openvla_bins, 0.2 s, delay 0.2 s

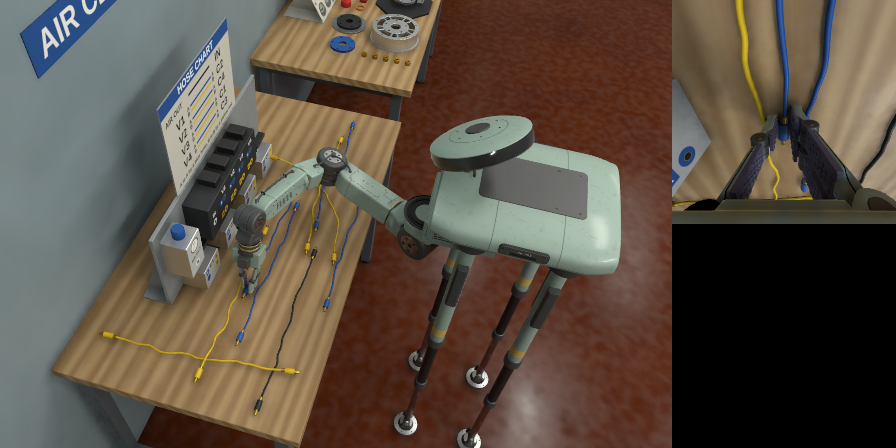R -261 177 1805, -10 78 62, 95 25 -16, 15. Base. Camera 1528, 4 -64 -76

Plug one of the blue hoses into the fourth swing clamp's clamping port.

129 124 125 128 128 128 1 128 128 128
